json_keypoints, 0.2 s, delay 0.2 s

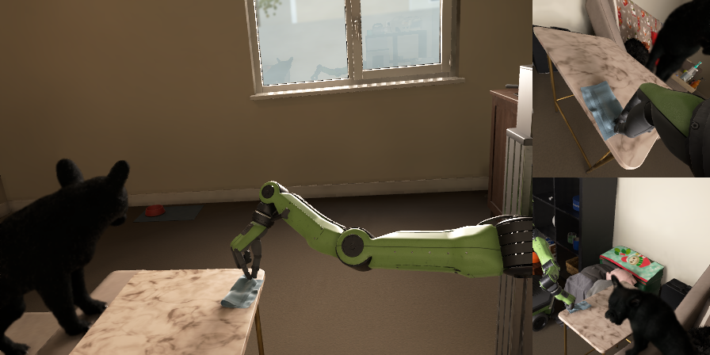R -110 -776 622, 15 6 -99, 49 -87 2, 0, tips 15 39 125, 16 53 126, 6 45 63, -10 43 56. Camera 953 -524 1221, -94 -16 -29, -14 99 -10
{"arm": {"points": [-128.6, -783.8, 740.3, -115.1, -767.6, 621.7, -105.4, -785.1, 622.1], "thumb": [14.9, 38.7, 125.1], "index": [16.3, 52.8, 125.9], "middle": [6.1, 44.9, 62.7], "ring": [-10.1, 43.0, 55.6]}}

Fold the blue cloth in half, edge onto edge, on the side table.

{"arm": {"points": [-129.1, -780.3, 744.9, -114.7, -763.5, 626.5, -104.8, -781.3, 627.0], "thumb": [16.0, 52.0, 120.8], "index": [18.3, 40.0, 121.3], "middle": [6.1, 44.9, 62.6], "ring": [-10.1, 43.0, 55.5]}}
